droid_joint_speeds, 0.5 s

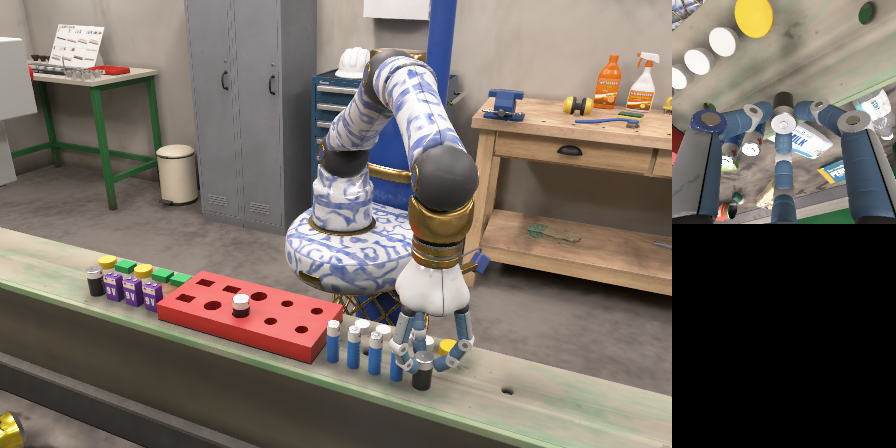R joints -53 47 -13 60 10 74 -3, 466 426 47, -1 -1 -100, 72 69 -1, 25, tips 0 -20 146, 18 10 146, -18 10 146. Torso joints 496. Base. Camera 1004 664 492, -74 -54 -40, -59 80 2

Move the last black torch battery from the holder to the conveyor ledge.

[0.02, -0.08, 0.00, -0.11, -0.02, 0.18, 0.00, 0.74, 0.000, -0.010, 0.002, 0.012, 0.006, 0.000, -0.011, 0.007, 0.002, 0.000, 0.000, 0.000, 0.000]
